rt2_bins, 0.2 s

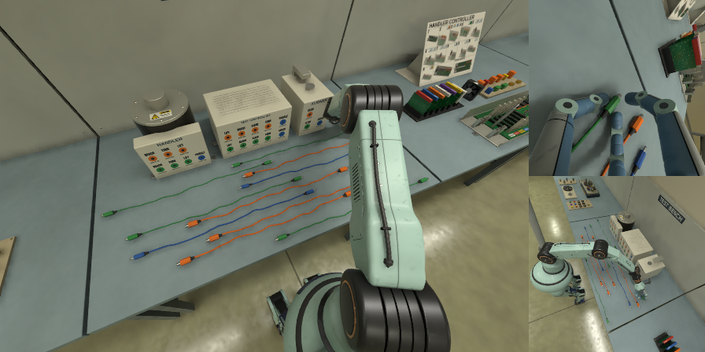R 569 -498 25, 13 -77 -62, -81 -45 39, 28, tips 0 -22 146, 19 11 147, -19 11 147. Base. Head -22 55. Camera 39 183 670, 53 -21 -82, -38 -93 0

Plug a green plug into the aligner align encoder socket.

0 128 128 125 128 128 128 205 128 128 128 128 128 128 128 128 128 128 128 128 128 128
